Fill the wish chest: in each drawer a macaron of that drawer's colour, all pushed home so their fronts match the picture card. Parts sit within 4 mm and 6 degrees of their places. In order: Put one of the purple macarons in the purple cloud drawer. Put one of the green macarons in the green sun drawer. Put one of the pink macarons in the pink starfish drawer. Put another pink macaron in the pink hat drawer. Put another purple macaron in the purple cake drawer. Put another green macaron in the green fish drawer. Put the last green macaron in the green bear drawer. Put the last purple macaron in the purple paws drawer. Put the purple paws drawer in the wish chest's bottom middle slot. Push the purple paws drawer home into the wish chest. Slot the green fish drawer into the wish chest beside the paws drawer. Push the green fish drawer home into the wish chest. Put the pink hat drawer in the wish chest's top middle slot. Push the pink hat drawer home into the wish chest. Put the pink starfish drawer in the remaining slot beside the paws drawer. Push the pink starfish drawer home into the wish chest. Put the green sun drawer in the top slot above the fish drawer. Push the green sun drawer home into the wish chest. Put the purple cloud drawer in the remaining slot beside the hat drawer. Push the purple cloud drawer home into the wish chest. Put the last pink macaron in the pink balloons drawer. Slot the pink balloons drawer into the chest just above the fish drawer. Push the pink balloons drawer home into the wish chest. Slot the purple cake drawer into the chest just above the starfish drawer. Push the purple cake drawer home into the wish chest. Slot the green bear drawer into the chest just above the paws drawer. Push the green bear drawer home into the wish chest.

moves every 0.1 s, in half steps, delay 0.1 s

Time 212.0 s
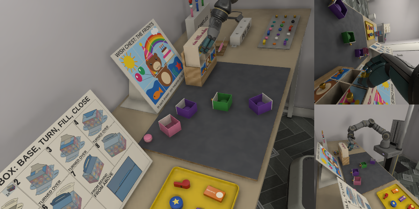C537 R522626492449585517468499405024t513521605i518557605m503558605e628572497

R495500504
hold
R494498502
R500500500
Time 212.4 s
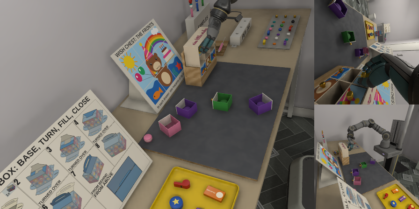C537 R522627493449585517468499405024t513521605i518557605m504558605e627573497

hold
R500500500
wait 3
R509496495
R522494490m500500501
R539494476
